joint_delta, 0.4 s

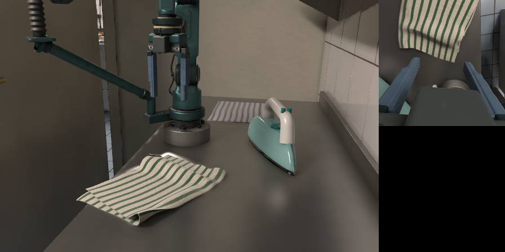R joints 33 3 95 0 82 26, 170 -160 197, 1 0 -100, -87 -50 0, 71. Camera 867 -557 379, -80 52 -31, 55 84 0

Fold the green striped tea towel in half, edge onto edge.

R495519499499482468500
